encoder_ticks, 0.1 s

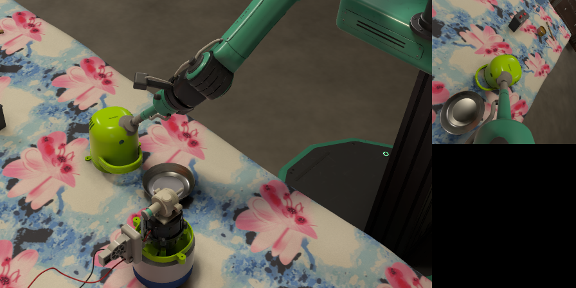R joints -78 55 49 28 -59 44 62, 349 562 104, 65 16 -74, 68 -56 47, 0. Torso joints 584. Camera -414 1194 976, 47 -56 -68, -73 -68 6
1164,2677,2605,2365,1375,2551,2754,0,584

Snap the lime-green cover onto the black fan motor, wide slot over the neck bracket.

1168,2617,2635,2397,1366,2527,2739,0,584
